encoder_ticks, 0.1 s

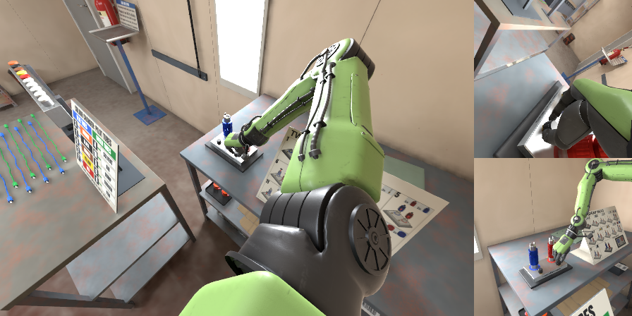R joints -53 106 105 -23 92, 430 -479 896, 3 -25 -97, 99 11 0, 7, tips 17 32 124, 16 62 126, 7 45 63, -10 43 57. Torso joints 748. Base. Head -52 50. Camera 99 -62 1499, 39 -51 -77, -79 -61 0
1440,3254,3238,1790,3099,7,17,32,124,16,62,126,7,45,63,-10,43,57,748,0,0,2048,1456,2617

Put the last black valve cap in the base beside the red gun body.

1442,3253,3237,1789,3098,0,16,35,124,16,58,124,7,44,66,-10,42,58,748,0,0,2048,1456,2617
